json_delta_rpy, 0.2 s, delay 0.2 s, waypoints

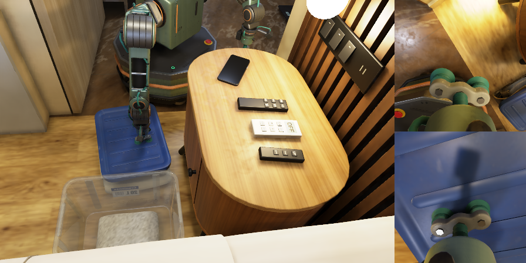R 298 -506 121, 0 0 -100, -58 -81 0, 0. L 459 -9 402, 0 0 -100, 0 -100 0, 40. Camera 881 -1033 1126, -33 55 -77, 80 59 9

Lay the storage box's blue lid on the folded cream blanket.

{"right": {"position": {"x": -0.7, "y": 1.0, "z": 23.6}, "rotation": {"roll": -0.3, "pitch": -0.2, "yaw": 0.0}, "grip": 1.00}, "left": {"position": {"x": 0.0, "y": -0.2, "z": -0.1}}}
